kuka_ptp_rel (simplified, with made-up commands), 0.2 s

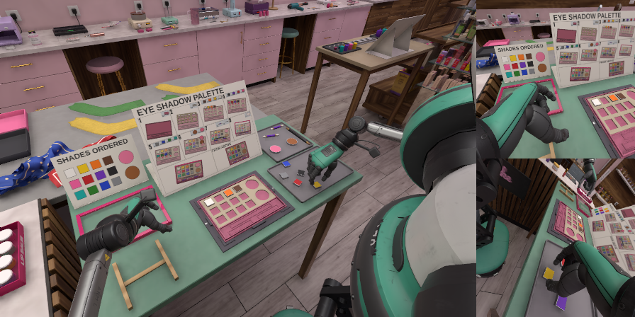R joints -50 43 40 115 91 -69 -71, 242 -408 38, 1 0 -100, 58 82 1, 20, tips 15 22 125, 15 71 125, 6 43 74, -10 40 66, -22 39 60. L joints 65 40 -81 84 -90 34 -156, 539 31 107, -20 -53 -82, -94 35 0, 45, tips 15 -6 124, 15 -87 126, 6 -44 74, -10 -40 66, -22 -39 59. Torso joints 381. Base. Camera 171 262 658, 39 -65 -66, -85 -53 3

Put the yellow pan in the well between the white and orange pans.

R: PTP_REL {A1 0.58, A2 0.03, A3 -1.30, A4 -0.95, A5 -0.35, A6 0.72, A7 -0.66}
